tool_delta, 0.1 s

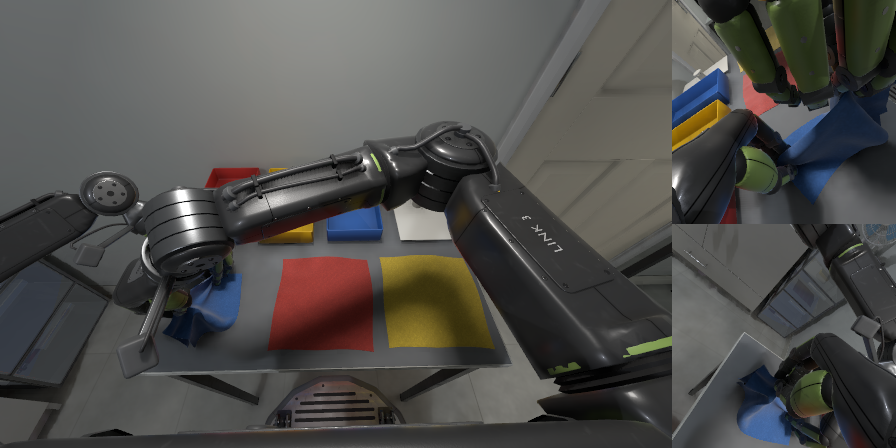R -240 383 147, 0 100 7, -100 0 1, 0, tips 17 47 119, 21 58 124, 5 38 121, -12 47 122, -28 50 109. L -241 465 242, 0 99 -14, -100 0 -1, 0, tips 15 -36 124, 22 -49 125, 4 -48 125, -12 -47 122, -28 -49 109. Base. Camera 488, 0 77 64, 100 0 0

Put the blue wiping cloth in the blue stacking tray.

R500500498t501514493i499490496m500500500r500500499l501501500 L495500488500496500500t501481493i498512495m500504498r500499500l501500500 B500500500
